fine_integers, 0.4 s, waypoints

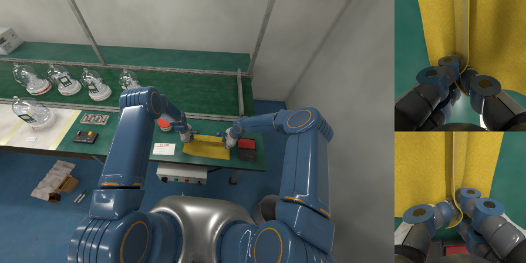R 541 -118 32, 12 20 -97, 99 0 12, 0, tips 0 -13 114, 17 3 117, -17 2 116. L 544 105 33, 12 -21 -97, -99 0 -12, 0, tips 0 8 118, 17 -7 119, -16 -7 119. Camera 51 7 849, 56 6 -83, 10 -99 0
54150,-11841,3199,-21492,-21850,-3551,0,0,-1280,11366,1675,256,11679,-1714,171,11643,54406,10537,3259,21454,-21805,3535,0,0,785,11795,1687,-698,11915,-1626,-750,11937

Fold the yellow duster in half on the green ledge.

54161,-11846,3201,-21492,-21851,-3551,3930,0,-3230,11560,1539,3019,11737,-1470,2881,11829,54411,10554,3227,21455,-21804,3529,3960,0,3191,11704,1555,-3035,11854,-1562,-3015,11890
